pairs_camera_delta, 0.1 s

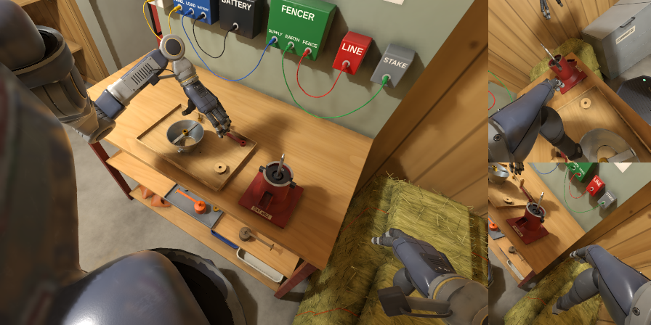R 259 203 447, -5 59 81, 21 -79 58, 96, tips 15 -12 123, 21 106 124, 4 106 125, -13 107 122, -28 104 102. L -134 -118 780, -8 66 75, -82 -48 33, 96, tips 15 33 110, 21 -127 110, 4 -127 111, -13 -128 108, -29 -120 89. Base. Camera 732, 5 -59 -81

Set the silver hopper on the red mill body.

R: position x=+0 y=+0 z=+0 | L: position x=-37 y=-10 z=+31 rotation rx=+2.7 ry=+0.3 rz=-0.8 thumb thumb_x=+0 thumb_y=+0 thumb_z=+0 index index_x=+0 index_y=+0 index_z=-1 middle middle_x=+0 middle_y=+0 middle_z=+0 ring ring_x=+0 ring_y=+0 ring_z=+0 little little_x=-1 little_y=-3 little_z=-3 | base forward=+0 left=+0 turn_left=+0.0
